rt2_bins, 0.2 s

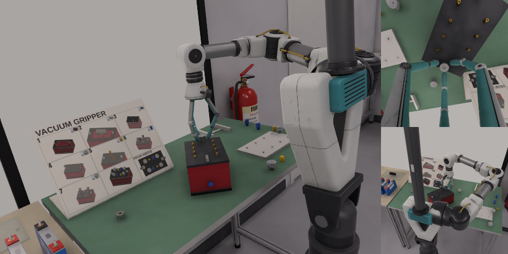R 491 -14 128, 0 0 -100, 67 74 0, 34, tips 0 -24 199, 20 12 199, -20 11 199. Base. Camera -275 650 517, 74 -59 -33, -66 -74 -13

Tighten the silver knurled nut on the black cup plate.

0 128 128 128 128 128 128 206 128 128 128 128 128 128 128 128 128 128 128 128
